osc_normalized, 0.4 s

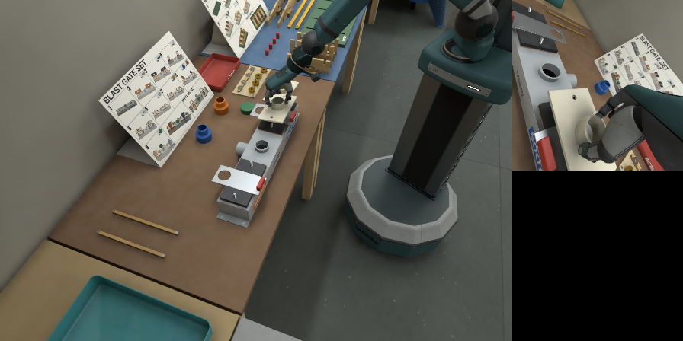R 559 -361 958, -2 -3 -100, 83 -56 0, 28, tips 15 17 124, 16 75 126, 7 45 63. Base. Camera 1263 335 1801, -41 -48 -78, -73 68 -4

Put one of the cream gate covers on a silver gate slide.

[-0.006, -0.005, -0.023, 0.000, 0.000, 0.000, 0.73, 0.000, 0.000, 0.000, 0.000, 0.000, 0.000, 0.000, 0.000, 0.000, 0.000, 0.000, 0.000]
